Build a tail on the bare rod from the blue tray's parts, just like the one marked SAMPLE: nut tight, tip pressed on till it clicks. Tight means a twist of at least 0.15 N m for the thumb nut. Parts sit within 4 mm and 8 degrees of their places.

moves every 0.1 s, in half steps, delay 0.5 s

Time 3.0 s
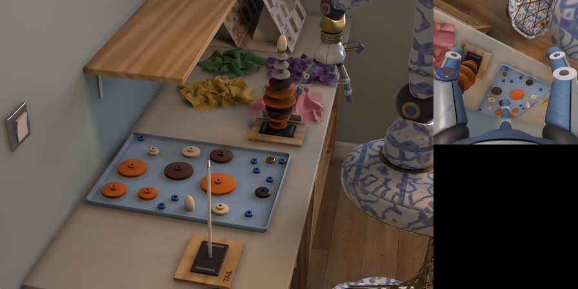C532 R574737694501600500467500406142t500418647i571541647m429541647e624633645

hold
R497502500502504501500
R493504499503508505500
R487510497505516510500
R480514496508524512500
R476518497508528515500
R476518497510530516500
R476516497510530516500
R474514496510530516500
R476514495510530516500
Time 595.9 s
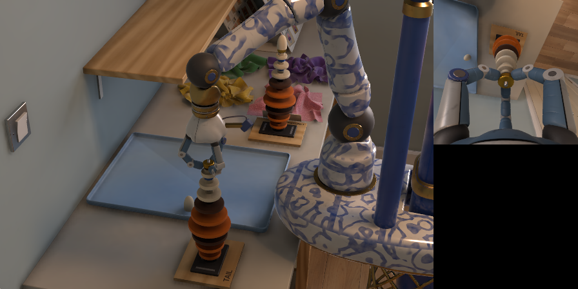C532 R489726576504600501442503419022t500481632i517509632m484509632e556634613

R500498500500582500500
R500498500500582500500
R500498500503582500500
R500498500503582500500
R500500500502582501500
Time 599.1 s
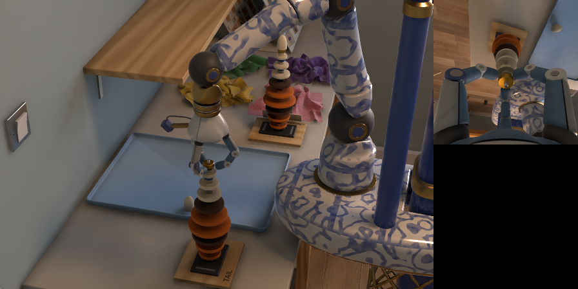C532 R491726579500600499552501586030t500477632i520511633m480511633e559634611

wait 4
R500500500500488500500
R500500500500464500500
R499498502500444500500
R499498502498438499500
R500500503498436499500
R500500500497436500500
R500500500499436502500
R500500500500436500500
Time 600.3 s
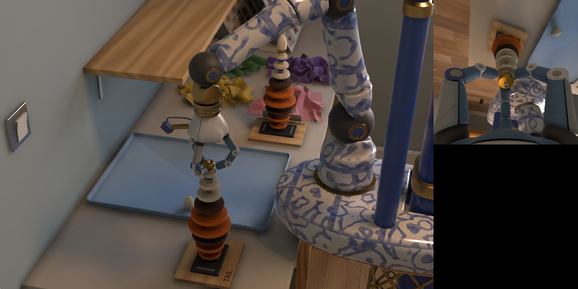C532 R491726579500600499542501591032t500476633i521512633m480511633e559634611

R500500500500436500500
R500498500498438499500
R502498501498438499500
R500500500498436499500
R500502500500436500500
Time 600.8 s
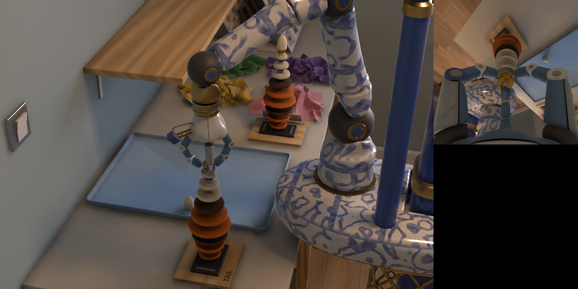C532 R490726579501600498485502599032t500476633i521512633m480511633e558634611

R500500500500436500500
R500500500497436500500
R499500502497436500500
R499500502500438500500
R500500500500438500500
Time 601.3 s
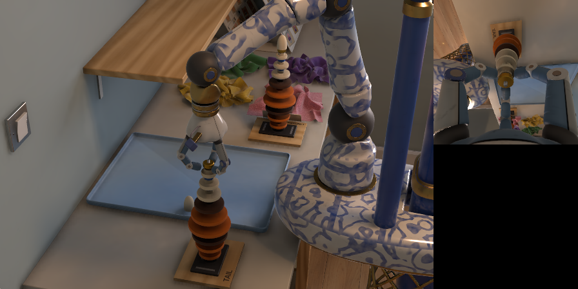C532 R489726579502600498429503570032t500476633i521512633m480511633e557634611

R500500500498436499500
R502498501498436499500
R501498498500436500500
R501500498500436500500
R500500500498436499500
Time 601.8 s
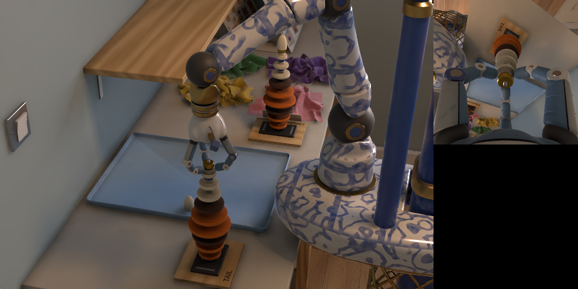C532 R488726578503600499402503520032t500476633i521512633m480511633e557634612

R499500502498438499500
R500500500499438502500
R500500500499436502500
R502498501500436500500
R500498500500448500500
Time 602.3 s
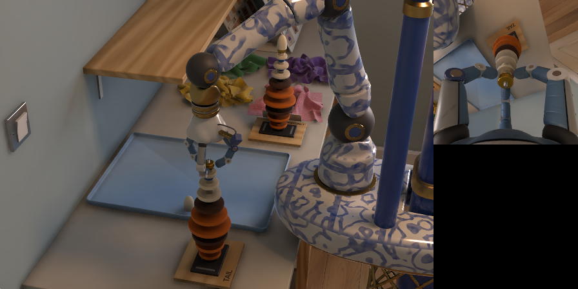C532 R489726576504600500407504463032t500476633i521512633m480511633e556634612

R500500500500472500500
hold
hold
hold
hold
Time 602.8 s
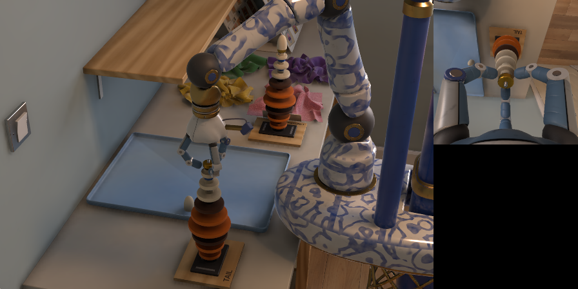C532 R490726576503600501438503421032t500476633i521512633m480511633e557634613

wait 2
Rt500505500i496497500m504498500
hold
Rt500505500i496497500m504498500
Rt500504500i495498500m504498500
Rt500499500i495498500m500501500
Rt500500498i498499498m502499498
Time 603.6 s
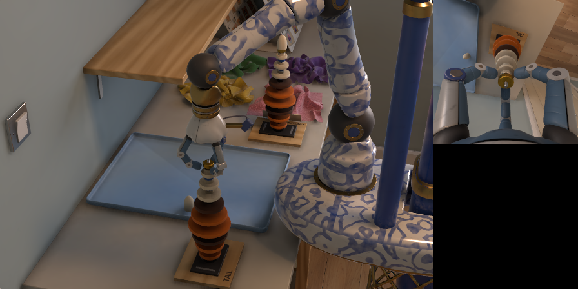C532 R490726576503600502448503414031t500476633i521512633m480511633e557634613

Rt500502497i496498496m505497496
R500500500t500502498i497498497m505497497
Rm504498498
hold
hold
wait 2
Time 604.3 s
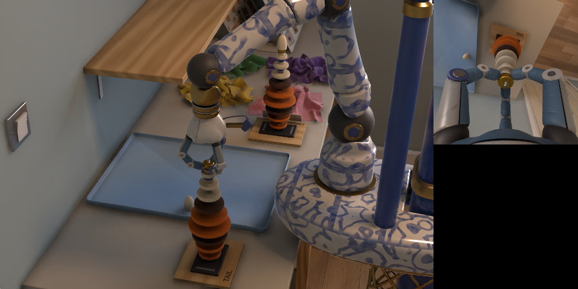C532 R490726576503600502448503414022t500481632i516509632m483509632e557634613

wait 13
R500498500500516500500
R500498500500546500500
R500498500500570500500
R500498500500582500500
R500498500503582500500t500502499i495499498m504497498
R500498500503582500500t500503498i495499497
R500500500502582501500m505497497
R500498500500582500500
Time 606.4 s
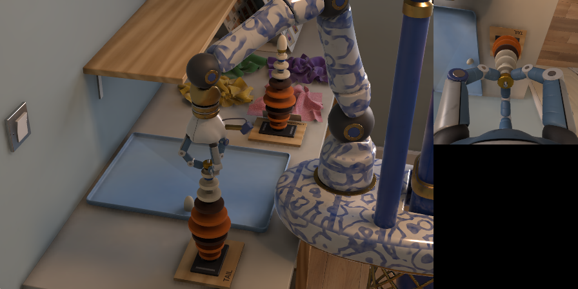C532 R489726576504600501426503433022t500481632i517508632m484509632e556634612

R500498500500582500500
R500498500502582501500t500503499
R500498500502582501500
R500498500500582500500
R500498500501584498500
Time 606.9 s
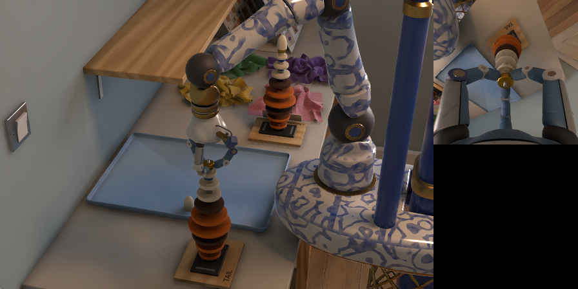C532 R488726577504600499400504501021t500481632i516509632m484509632e557634612

R500498500503582500500
R500500500502582501500
R500498500502582501500
R500498500500582500500
R500498500500582500500
